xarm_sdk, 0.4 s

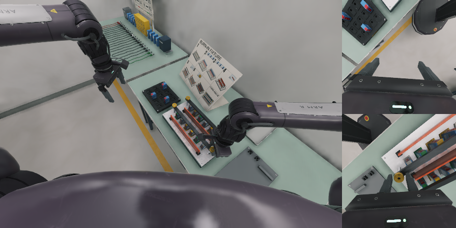R 311 -183 114, 0 0 -100, 99 13 0, 37. L 508 284 272, 0 -1 -100, -99 16 0, 110. Base. Camera 126 5 689, 54 4 -84, 7 -100 0
right.set_servo_cartesian([310.9, -182.7, 113.7, -179.9, -0.1, 97.4])
right.set_gripper_position(284)
left.set_servo_cartesian([507.8, 283.6, 272.5, 179.8, -0.4, -99.1])
left.set_gripper_position(848)
base.move(0.0, 0.0, 0.0)

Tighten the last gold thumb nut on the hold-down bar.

right.set_servo_cartesian([311.2, -182.3, 113.6, -179.8, -0.2, 136.3])
left.set_servo_cartesian([508.1, 283.6, 273.0, 179.8, -0.4, -99.2])
base.move(0.0, -0.1, 0.0)
